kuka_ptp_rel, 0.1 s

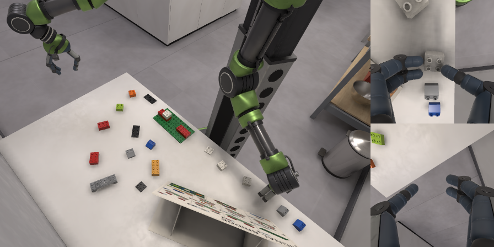R joints 0 51 23 -1 -115 -1, 646 -227 963, -1 0 -100, 100 1 -1, 46, tips 0 -33 146, 12 31 146, -12 31 146. L joints 97 -14 87 -40 -82 -73, -19 460 785, 0 0 -100, -97 -26 0, 26, tips 0 22 129, 12 -21 130, -12 -21 130. Torso joints 776. Base. Camera 488 618 1629, -28 -54 -80, -94 33 11

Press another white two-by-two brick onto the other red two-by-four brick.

R: PTP_REL {A1 0.01, A2 0.03, A3 -0.06, A4 0.00, A5 0.03, A6 -0.01}
L: PTP_REL {A1 -0.09, A2 0.03, A3 -0.32, A4 -0.01, A5 0.16, A6 0.25}
L: GRIP(18.2)
L: SET_thumb({thumb_x 0.0, thumb_y -3.4, thumb_z -2.6})
L: SET_index({index_x 0.0, index_y 2.9, index_z -1.4})
L: SET_middle({middle_x 0.0, middle_y 2.0, middle_z -1.1})
